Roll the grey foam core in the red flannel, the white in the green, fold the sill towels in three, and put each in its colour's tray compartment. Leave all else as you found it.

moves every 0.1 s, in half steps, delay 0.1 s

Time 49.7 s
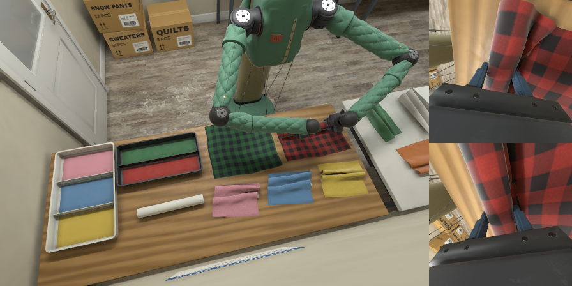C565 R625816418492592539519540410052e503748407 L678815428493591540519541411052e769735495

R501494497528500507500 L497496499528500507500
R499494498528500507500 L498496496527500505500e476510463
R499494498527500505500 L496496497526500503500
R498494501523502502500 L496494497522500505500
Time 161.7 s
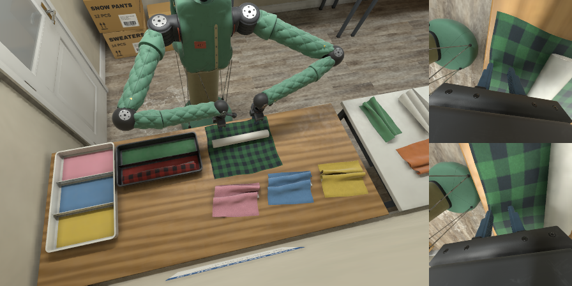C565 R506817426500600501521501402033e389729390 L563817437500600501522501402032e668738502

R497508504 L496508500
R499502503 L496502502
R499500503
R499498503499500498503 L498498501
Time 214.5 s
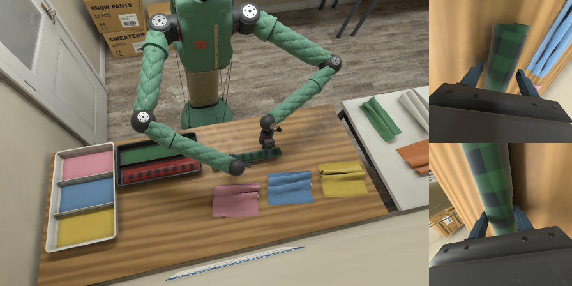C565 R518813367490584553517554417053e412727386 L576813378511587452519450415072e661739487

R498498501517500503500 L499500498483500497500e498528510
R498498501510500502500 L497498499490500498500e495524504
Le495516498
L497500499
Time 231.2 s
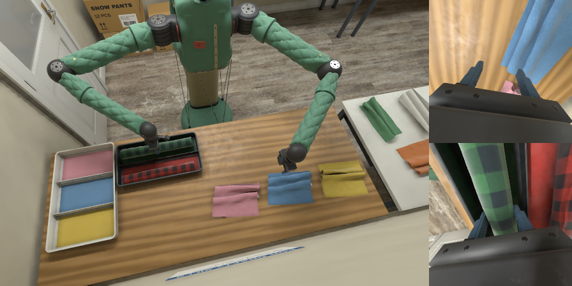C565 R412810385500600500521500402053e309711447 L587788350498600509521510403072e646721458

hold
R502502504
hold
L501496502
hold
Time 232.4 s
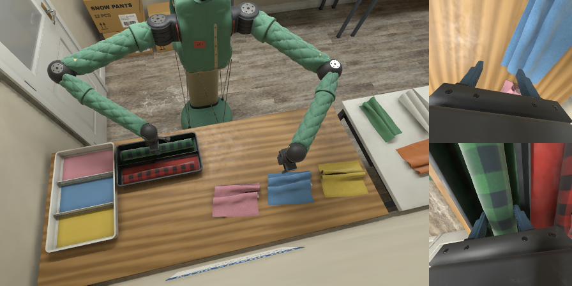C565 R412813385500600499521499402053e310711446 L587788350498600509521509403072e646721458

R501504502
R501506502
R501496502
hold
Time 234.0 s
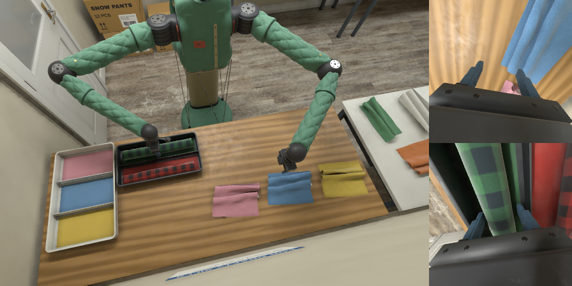C565 R412814385500600500521499402068e311711445 L587788350498600509521509403072e646721458

R502478504
R502460504
R502444504
R508430498502500499500
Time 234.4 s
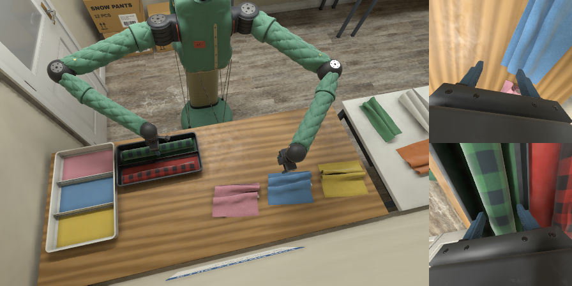C565 R412808385500600499521499402068e309710447 L587788350498600509521510403072e646721458

R519426493
R536432488e526476461 Le490506489
R551438483
R561446480
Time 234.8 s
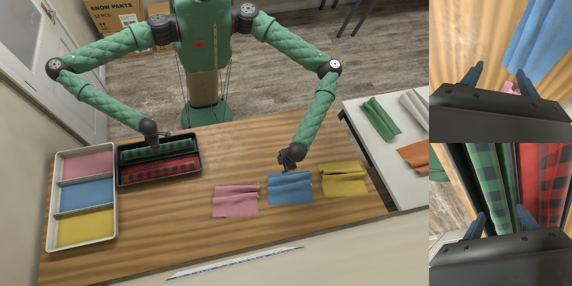C565 R417796383501600500521500402068e310707446 L587788350498600509521509403072e646721458

R563450479
R562456482
R556462483
R543472489
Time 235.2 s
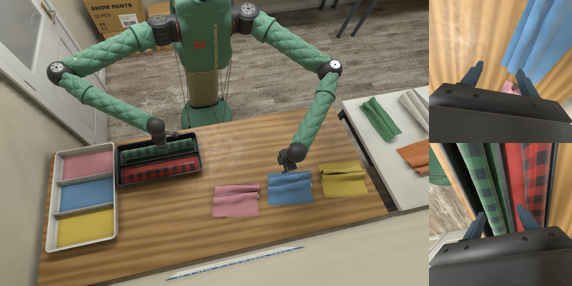C565 R429787379501600500521500402068e318703436 L587788350498600509521510403072e646721458

R529478491
R516488497
hold
hold
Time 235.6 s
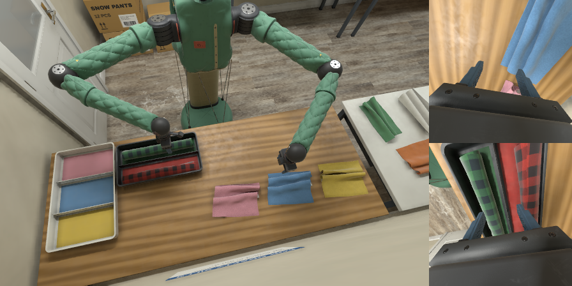C565 R434783377501600500521500402068e322701431 L587788350498600509521509403072e646721458

R501496502
R501496502
B502499500
B507498500
B513497500
B518495500
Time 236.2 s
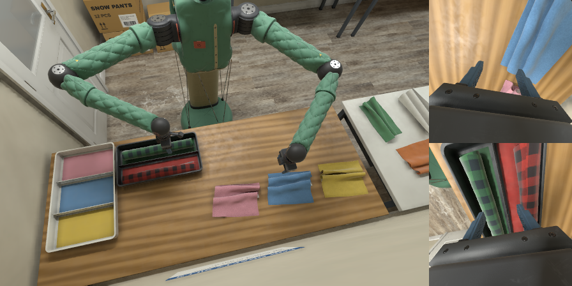C565 R434783376501600500521500402068e322701429 L587788349498600509521509403072e646721457

B522494501
B526493501
B529492501
B530492500
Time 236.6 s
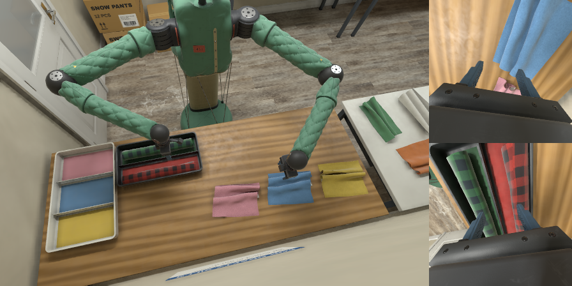C565 R434783366501600501521500402068e322701420 L587788340498600509522510403072e646721448

B530492501
B528493501
B525493501
B521494500
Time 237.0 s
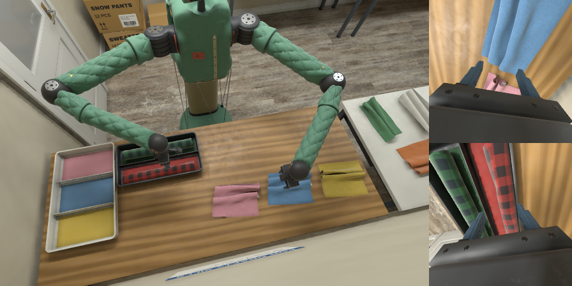C565 R434783354501600500521500402068e322701407 L587788328498600509522510403072e645721437

B516496500
B510498500
hold
hold
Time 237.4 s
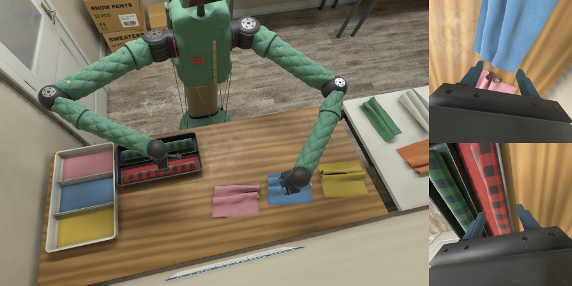C565 R433783347501600500521500402068e321701401 L587788321498600509522510403072e645721430

hold
hold
hold
hold
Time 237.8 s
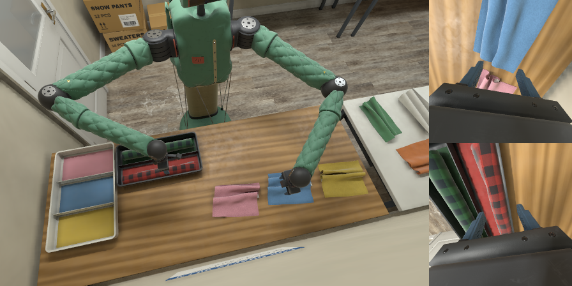C565 R434783347501600500521500402068e321701400 L587788321498600509522509403072e645721430

hold
hold
R513496494500500500495 L494496501500500500496
R525498484500502500500 L487498495498502501500
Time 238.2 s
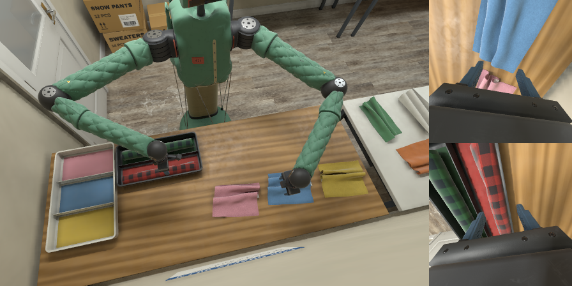C565 R434783347501600500521500402068e321701400 L587788321498600509522510403072e645721430

R544502471500504500495 L476500487497504499500
R559502461500504500495 L467500482497506499496
R576504449498504501500 L454498477496506500500
R583506446498506501500e590500423 L451498474496506500496
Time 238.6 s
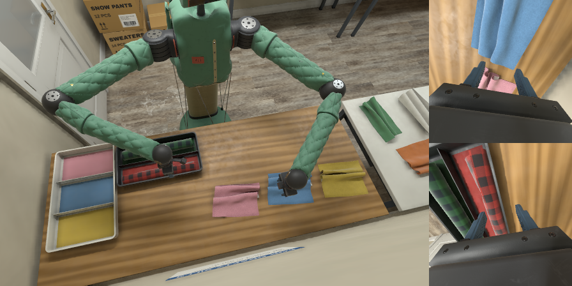C565 R441784341501600501519501402063e329701393 L582788318499600508520508402064e642722426

R587506446498506501500e595498425 L450496473496508500500
R583502446498506501495e594500432 L452496474496508500496
R581504447498506501495e593506439 L455498475496506500500
R583502446499506498495 L452496474496506500496e454506458
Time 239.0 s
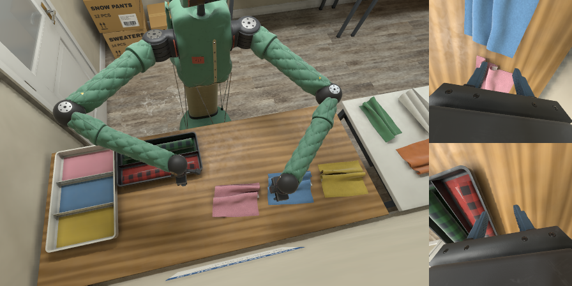C565 R458786329500600501515501401055e346700379 L572789312499600506514506401056e636722420

R580504445499506498495e594516445 L453500475496508500500
R581498442497506499495e597516448 L453498475496508500496
R580508445498506501495e602522453 L453510475496508500500
R584504443498506501495 L456510472496506500496e450520459
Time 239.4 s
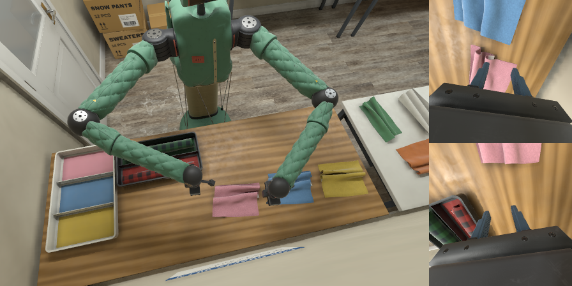C565 R475787317500600501511501401045e363700369 L562789306500600503510503400048e629721414

R585506441498506501495 L464516470496506500500
R581510442497506499496 L472524473497504499496
R569530446499506498500 L483542482
R556546450 L494546483498502501496
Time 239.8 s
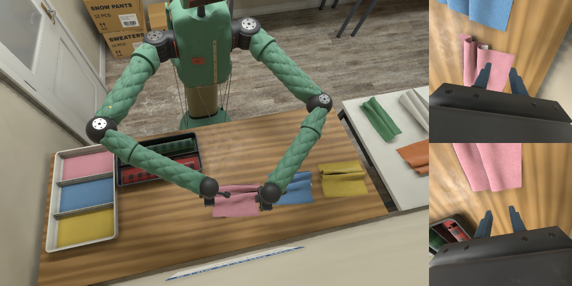C565 R492789305500600500506500400036e382702361 L555794300500600501505501400040e622724408

R534562460 L503548488
R516568473 L502542490
R502560481 L501530493e471520485
R499542489 L498518496
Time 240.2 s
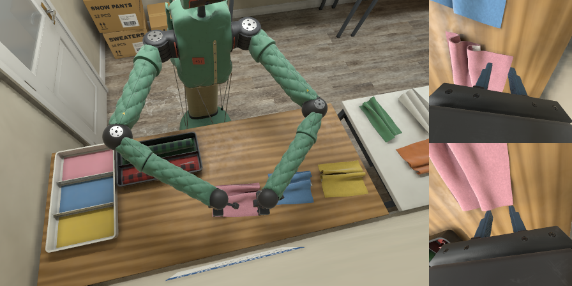C565 R501801296500600501505501400036e394710358 L554803297499600501504501400036e619730406

R498518496 L500508500
R497506504498500501500
hold
hold
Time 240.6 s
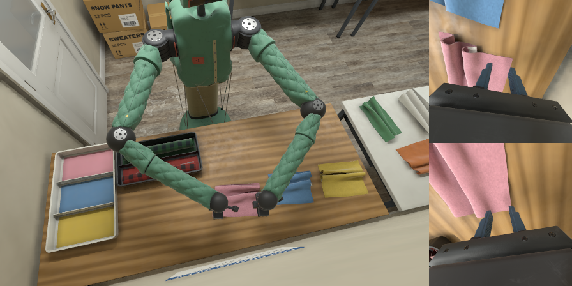C565 R501807294500600500505500400036e396713358 L555807296500600500504500400036e618730406

hold
hold
R498498501
R496498502
hold
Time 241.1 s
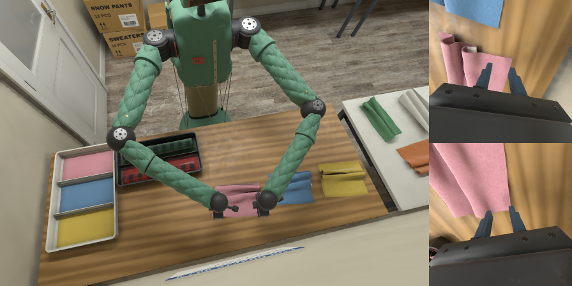C565 R501807294500600500505500400036e396713358 L555807296500600500504500400036e618730406

L499496503
hold
hold
R499502503 L499500503
R499508503500502500500 L496506502
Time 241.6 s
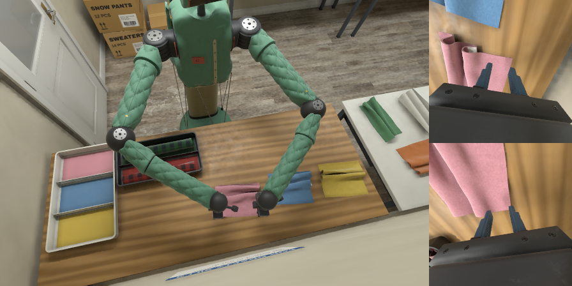C565 R500807294500600500505500400036e396713358 L555807296500600500504500400036e618730406

R498516505 L494514501
R498520505 L494520501499502498500
R496526506500502500500 L494526501
R496528506 L494528501500502500500
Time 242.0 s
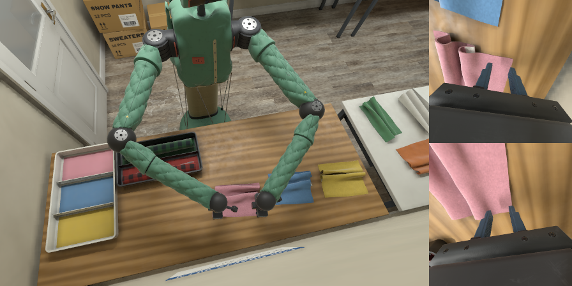C565 R500812295500600500504500400036e396716358 L553811296500600500504500400036e616733405

R498526505500502500500 L495526503
R500522504 L496522502
R499516503 L498516501
R499512503 L500512500
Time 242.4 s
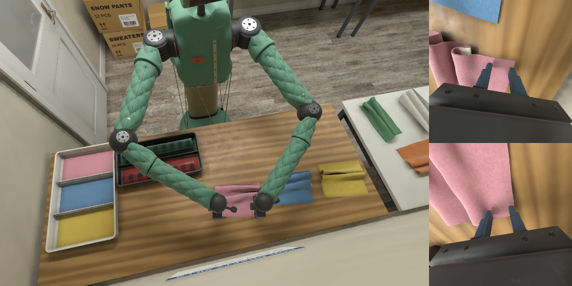C565 R500817295500600500503500400036e397718358 L553816296500600500503500400036e615735405

hold
hold
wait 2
R499500503 L499500503
R499502503 L499502503
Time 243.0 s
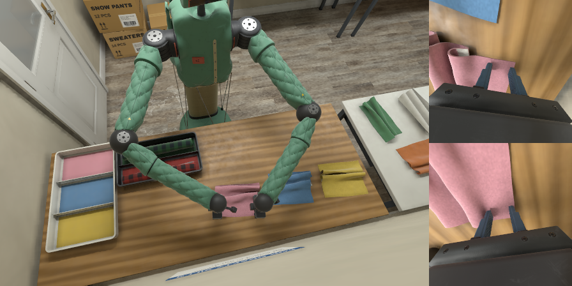C565 R500818295500600500503500400036e397719358 L553817295500600500503500400036e615736405

R499504503 L499504503
R498504501 L499504503
R499504503 L499504503
R499504503 L499504503
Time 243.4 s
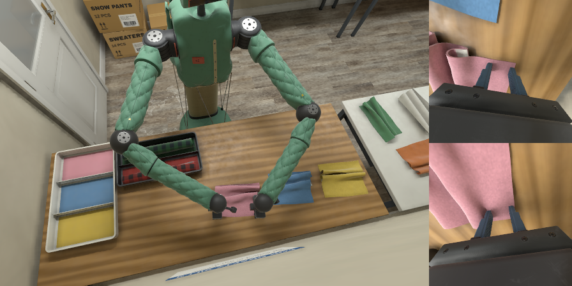C565 R500819295500600500503500400036e397720358 L553819295500600500503500400036e614737405

hold
hold
R501502502500500500495 L499500503500500500495
L499502503
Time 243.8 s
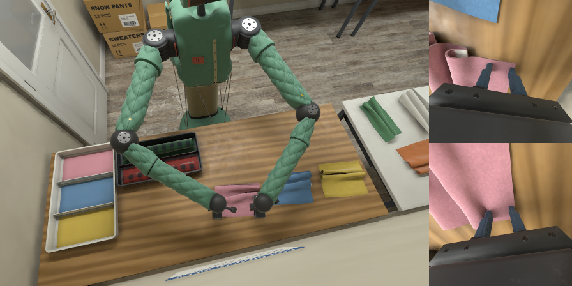C565 R500820295500600500503500400036e397720358 L553819295500600500503500400036e614737405

R499502503
R499504503500500500495 L499502503500500500495
L501504502500500500495
R499502503500500500495 L501504502500500500495
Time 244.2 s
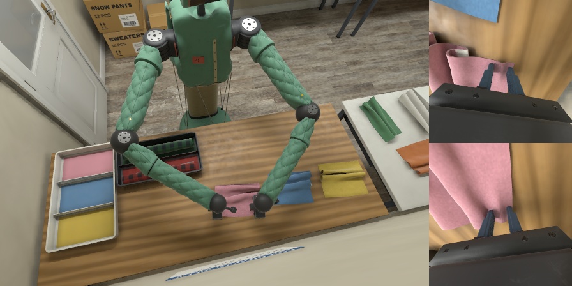C565 R500820295500600500503500400027e398720358 L553819296500600500503500400027e614737405

R499504503 L501502502500500500495
R499504503500500500495 L499504503500500500495
L499504503500500500495
R499504503500500500495 L499502503500500500495
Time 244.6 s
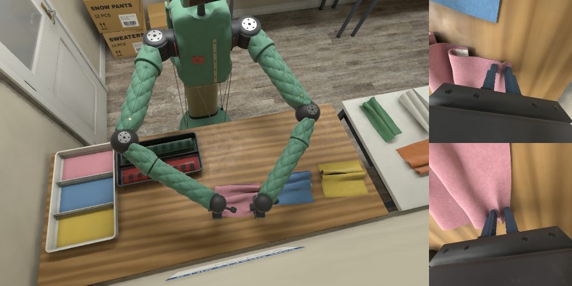C565 R500820295500600500503500400018e398720358 L553819295500600500503500400018e614738405

R499502503 L501502502500500500495
R499502503500500500496 L501504502500500500495
R499504503
R499504503500500500497 L499502503500500500497
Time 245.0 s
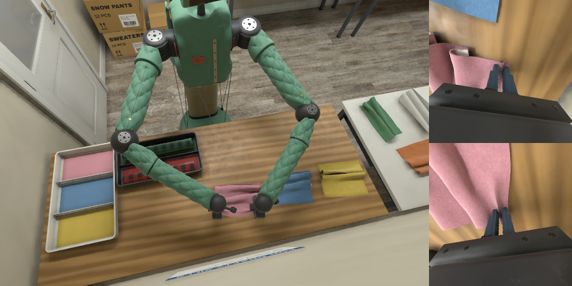C565 R500820295500600500503500400009e398720358 L553819295500600500503500400010e614738405

hold
R499502503500500500497 L501502502500500500497
hold
L499504503
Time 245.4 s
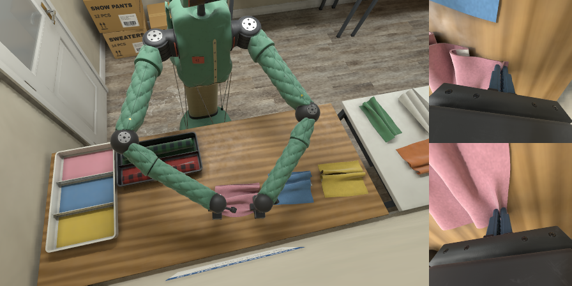C565 R500820295500600500503500400004e397721358 L553819295500600501503501400004e614738405

R500504504500502500505
hold
R499504503500500500500 L501504502500500500505
hold
hold
